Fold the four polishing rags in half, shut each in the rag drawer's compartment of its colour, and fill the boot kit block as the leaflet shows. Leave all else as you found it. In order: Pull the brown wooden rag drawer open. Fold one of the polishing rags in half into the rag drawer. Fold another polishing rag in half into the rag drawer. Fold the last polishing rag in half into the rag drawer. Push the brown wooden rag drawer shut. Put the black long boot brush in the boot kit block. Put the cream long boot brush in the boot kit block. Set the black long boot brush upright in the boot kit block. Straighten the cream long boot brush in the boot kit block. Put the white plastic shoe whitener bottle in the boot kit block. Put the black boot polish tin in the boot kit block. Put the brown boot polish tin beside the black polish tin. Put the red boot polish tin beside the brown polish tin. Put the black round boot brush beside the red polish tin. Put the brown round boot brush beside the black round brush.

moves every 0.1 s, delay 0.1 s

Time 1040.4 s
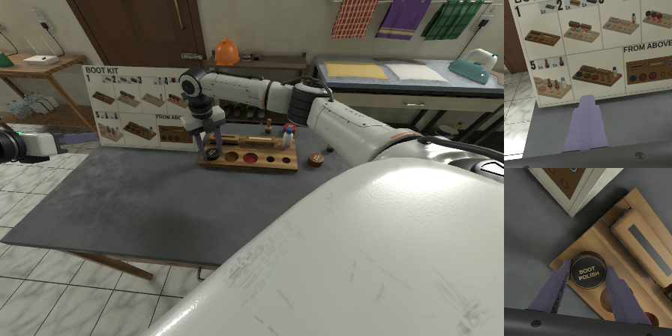C548 R464615368500600500584500555054e534549340 L378584360509554584599500489000e393555232 E460549

hold
R500501500500499500514
R500500500500499500512
hold
hold
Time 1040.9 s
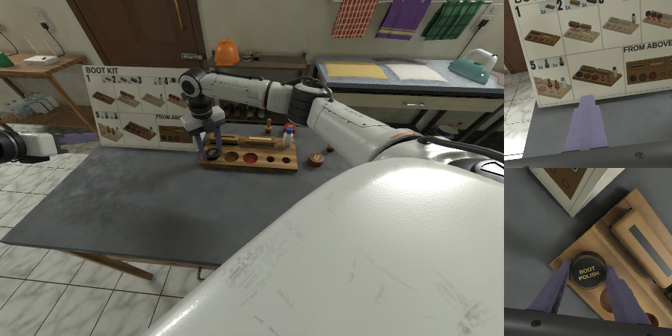C548 R464615368500600500583500555054e534549340 L378584360509554584599500489000e393555232 E460549

hold
hold
hold
R500496500
R501492500
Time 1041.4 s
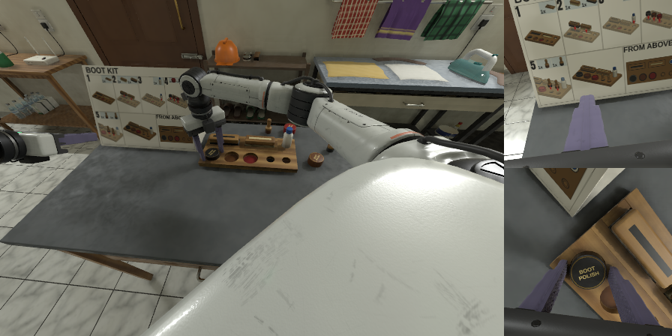C548 R464615368500600500583500555066e534548340 L378584360509554584599500489000e393555232 E460549

R502487500500500500504
R504483499
R509481498
R515481499500501500503e517490504
